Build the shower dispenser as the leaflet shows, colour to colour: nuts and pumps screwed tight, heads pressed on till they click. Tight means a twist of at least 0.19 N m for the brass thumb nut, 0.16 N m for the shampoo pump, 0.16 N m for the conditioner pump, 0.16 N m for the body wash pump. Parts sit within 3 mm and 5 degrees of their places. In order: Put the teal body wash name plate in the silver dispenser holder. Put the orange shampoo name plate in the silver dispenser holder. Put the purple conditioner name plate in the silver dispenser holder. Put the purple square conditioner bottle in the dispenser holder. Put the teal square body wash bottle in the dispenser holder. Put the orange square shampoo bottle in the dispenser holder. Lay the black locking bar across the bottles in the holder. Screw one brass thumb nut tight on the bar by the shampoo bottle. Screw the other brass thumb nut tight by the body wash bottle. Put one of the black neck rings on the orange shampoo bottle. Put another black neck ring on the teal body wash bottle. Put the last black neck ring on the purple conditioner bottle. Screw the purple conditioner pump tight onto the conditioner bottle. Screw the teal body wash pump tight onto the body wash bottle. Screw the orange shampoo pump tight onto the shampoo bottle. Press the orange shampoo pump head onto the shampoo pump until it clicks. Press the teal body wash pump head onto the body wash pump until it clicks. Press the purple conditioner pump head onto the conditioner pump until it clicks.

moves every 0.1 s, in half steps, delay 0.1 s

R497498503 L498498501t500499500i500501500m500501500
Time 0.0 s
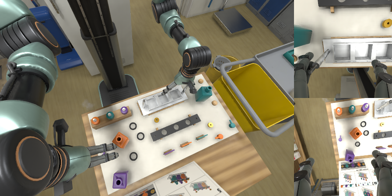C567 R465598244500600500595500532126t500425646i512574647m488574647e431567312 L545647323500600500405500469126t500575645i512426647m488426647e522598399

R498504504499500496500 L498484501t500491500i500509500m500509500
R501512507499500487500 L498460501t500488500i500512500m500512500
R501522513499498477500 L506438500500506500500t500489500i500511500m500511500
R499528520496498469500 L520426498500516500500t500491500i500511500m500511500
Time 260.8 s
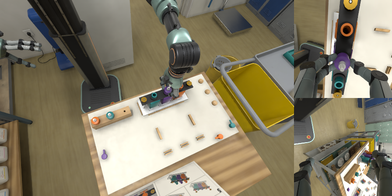C567 R380625347574565517564424511126t500425646i512574647m488574647e315584413 L530635316500600500537500407024t500521645i512479646m488480646e511575393

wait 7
Lt500492498i500507498m500506499
Lt500501500i500501500m500501500
Lt500501500i500498500m500498500
L497496500500490500500t500502500i500497500m500497500
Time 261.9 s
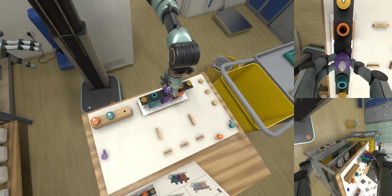C567 R380625347574565517564424511126t500425646i512574647m488574647e315584413 L530635316500600500535500406026t500523645i512479647m488480646e511575393

L498496501500450500500t500502500i500496500m500496500
L498498501500410500500
L498498501500388500500
L497498503500382500500t500501500
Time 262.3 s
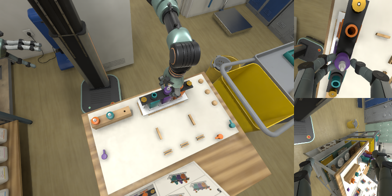C567 R380625347574565517564424511126t500425646i512574647m488574647e315584413 L530635316500600500573501431032t500525646i512475647m488476646e511575392

L498498504500384500500t500501500m500499500
L498498504500384500500t500501500
L498496501500384500500t500501500
L498496501502382499500
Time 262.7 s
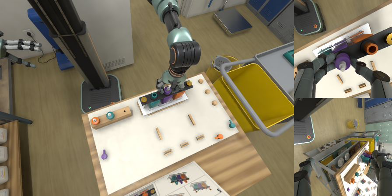C567 R380625347574565517564424511126t500425646i512574647m488574647e315584413 L530635316499600500600501499034t500526646i512475647m488475647e511574393

L498498501502382499500
L497498503500384500500
L497498503500382500500
L497498503500384500500
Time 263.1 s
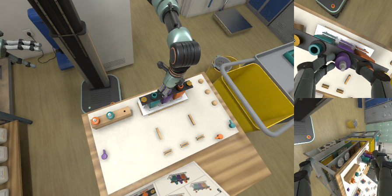C567 R380625347574565517564424511126t500425646i512574647m488574647e315584413 L530635316499600500556500583035t500526646i512475647m488475647e511574393

L497498503499384498500
L496498501499382498500
L496498501500382500500
L496498501500382500500
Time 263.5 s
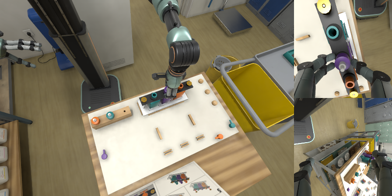C567 R380625347574565517564424511126t500425646i512574647m488574647e315584413 L530635316500600500473500596035t500526646i512475647m488475647e511574394

L497496500500384500500
L497496500500382500500
L497498500500384500500
L497498500500382500500
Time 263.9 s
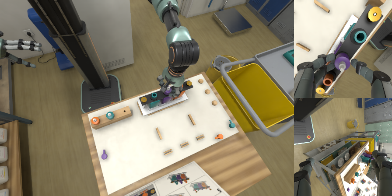C567 R380625347574565517564424511126t500425646i512574647m488574647e315584413 L530635316500600500415500552035t500526646i512475647m488475647e511574393

L497498500500384500500
L497498500500384500500
L498498501500382500500
L498498501500392500500
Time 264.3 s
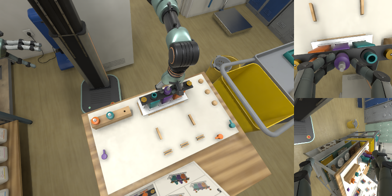C567 R380625347574565517564424511126t500425646i512574647m488574647e315584413 L530635316500600500405500468035t500526646i512475647m488475647e511575393

L498498501500430500500
hold
hold
hold
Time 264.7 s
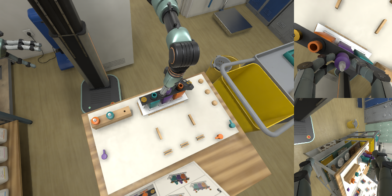C567 R380625347574565517564424511126t500425646i512574647m488574647e315584413 L530635316500600500434500425035t500526646i512475647m488475647e511575393

Lt500495500i500505500m500505500
L500498500500500497500
L500498500500498497500t500495500i500505500
L498498501500498500500t500496499i500503499m500503499
Lt500486495i500510497m500510497
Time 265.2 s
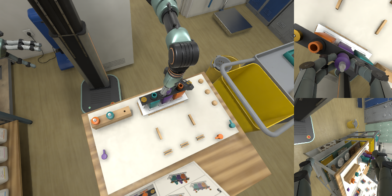C567 R380625347574565517564424511126t500425646i512574647m488574647e315584413 L530635316501600500435501424028t500523646i512478647m488478647e511575393

L498498501500506500500t500478491i500516494m500516494
L498498501500538500500t500479491
L497498503500574500500i500516495m500516495
L497498503500592500500t500482493i500515495
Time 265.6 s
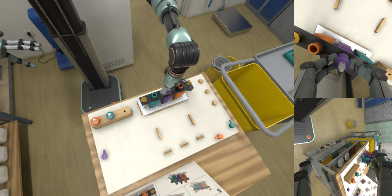C567 R380625347574565517564424511126t500425646i512574647m488574647e315584413 L530635316500600500427500432024t500520645i512479646m488479646e511575393

L497498503500594500500m500515495
L497498503500594500500t500483493
L498498501498596501500i500514495
L498498501498594501500t500483494m500514496
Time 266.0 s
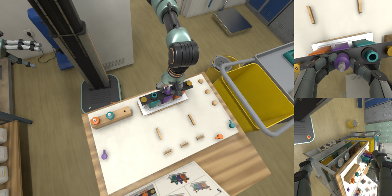C567 R380625347574565517564424511126t500425646i512574647m488574647e315584413 L530636316500600500400500503024t500520645i512479646m488479646e511575393

L500498503500596500500i500514496
L498498504500596500500t500484494
L498498501500588500500
L498498501500556500500
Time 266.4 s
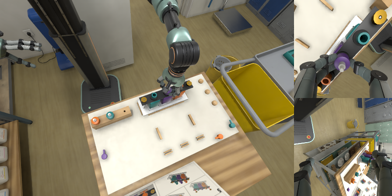C567 R380625347574565517564424511126t500425646i512574647m488574647e315584413 L530636316500600500425500566024t500521645i512479646m488480646e511574393

Lt500484494i500512496m500512496
Lt500485494
hold
L498498501500506500500m500511496
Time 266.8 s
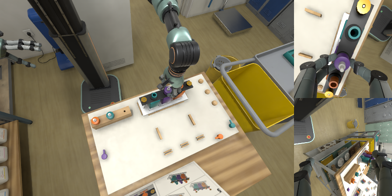C567 R380625347574565517564424511126t500425646i512574647m488574647e315584413 L530636316500600500437500577024t500521645i512479646m488480646e511574393

L498498501500526500500
L498498501500542500500
L498498501500532500500
hold
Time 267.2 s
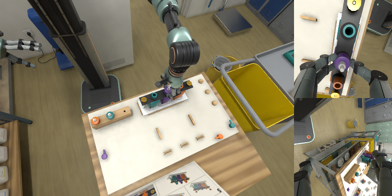C567 R380625347574565517564424511126t500425646i512574647m488574647e315584413 L530636316500600500453500588024t500521645i512479646m488480646e511574393

hold
Lt500488496i500510497m500509497
Lt500496499i500503499m500503499
Lt500501500i500499500m500499500
Lt500502500i500498500m500498500
Lt500503500i500497500m500497500
Lt500504500i500496500m500496500
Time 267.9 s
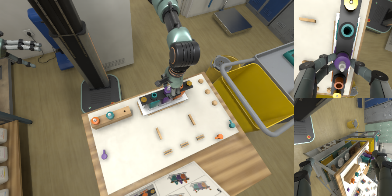C567 R380625347574565517564424511126t500425646i512574647m488574647e315584413 L530636316500600500454500589028t500523646i512477647m488478646e511574393

Lt500508500i500493500m500491500
Lt500506500m500493500
hold
hold
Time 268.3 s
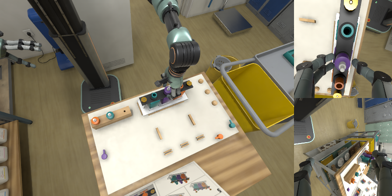C567 R380625347574565517564424511126t500425646i512574647m488574647e315584413 L530636316500600500454500589042t500530646i512471647m488471646e511574393

hold
hold
L496492501
L492472499500498500500
L482454495500494500500
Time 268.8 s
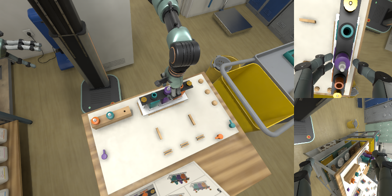C567 R380625347574565517564424511126t500425646i512574647m488574647e315584413 L530634316499600500454500589044t500531646i512470647m488470646e512574394

L450462480499480498500
L416482465500466500500
L396498458500458500500
L392506456500456500500
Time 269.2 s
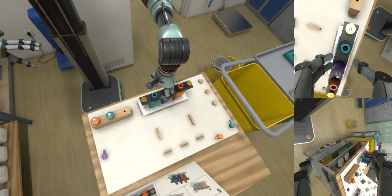C567 R380625347574565517565424511126t500425646i512574647m488574647e315584413 L518629311500600499439500580044t500531646i512470647m488470646e508577391

L392510456500456500500
L396508458500458500500
L396508458500458500500
L396510458500456500500
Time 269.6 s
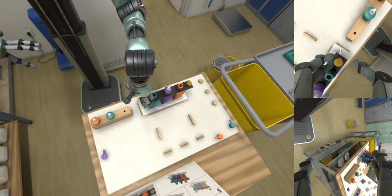C567 R380625347574565517564424511126t500425646i512574647m488574647e315584413 L495631302500600499417500556044t500531646i512470647m488470646e488592380

L396510458500456500500
L396512458500458500500
L403518460500460500500
L417528466500466500500
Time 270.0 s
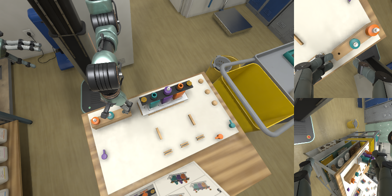C567 R380625347574565517564424511126t500425646i512574647m488574647e315584413 L473634293500600499404500527044t500531646i512470647m488470646e462597369

L449536481499478498500
L478538493499490498500
L497526503
hold
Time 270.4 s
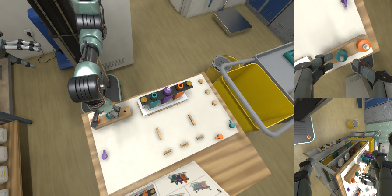C567 R380625347574565517564424511126t500425646i512574647m488574647e315584413 L463642289501600500401501513044t500531646i512470647m488470646e449597366

hold
hold
hold
hold
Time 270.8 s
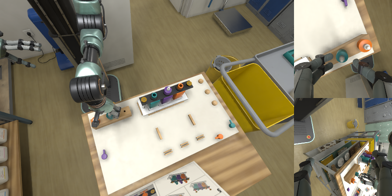C567 R380625347574565517564424511126t500425646i512574647m488574647e315584413 L464642289500600500401501513044t500531646i512470647m488470646e449597366

hold
L503500503
hold
hold
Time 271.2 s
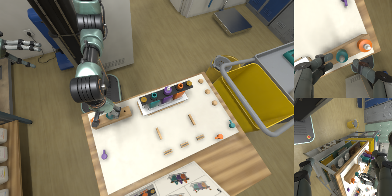C567 R380625347574565517564424511126t500425646i512574647m488574647e315584413 L464642289500600500401501513044t500531646i512470647m488470646e449597366

hold
L500516500
L502534499501500502500
L501538502
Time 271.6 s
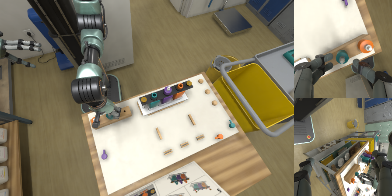C567 R380625347574565517564424511126t500425646i512574647m488574647e315584413 L464646289500600500401500513044t500531646i512470647m488470646e450597366

L501530502
L500516503
L500504503
hold
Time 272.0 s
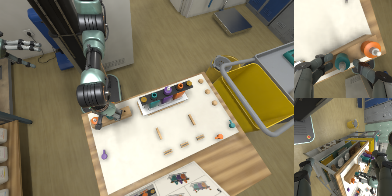C567 R380625347574565517564424511126t500425646i512574647m488574647e315584413 L464650289500600500401500513044t500531646i512470647m488470646e450597367

hold
Lt500496500i500504500m500504500
Lt500495500i500505500
Lt500495500i500505500m500504500
Lt500495500i500505500m500504500
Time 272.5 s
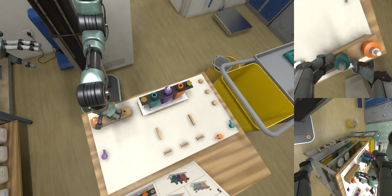C567 R380625347574565517564424511126t500425646i512574647m488574647e315584413 L464651289500600500401500513036t500527646i512474647m488473646e450597367

Lt500495500i500505500m500504500
Lt500495500i500505500m500504500
Lt500495500i500505500m500504500
Lt500500499i500501500m500504500
Lt500496499i500503499m500502500
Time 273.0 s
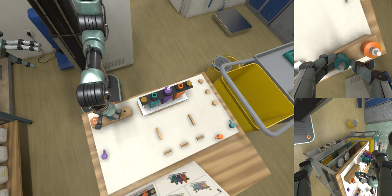C567 R380625347574565517564424511126t500425646i512574647m488574647e315584413 L464650289500600500401500513028t500523646i512478647m488477647e450597367

Lt500489496i500508497m500506498
Lt500483494i500512496m500510497
Lt500483494i500512496m500511496
L500494503i500513496m500513496
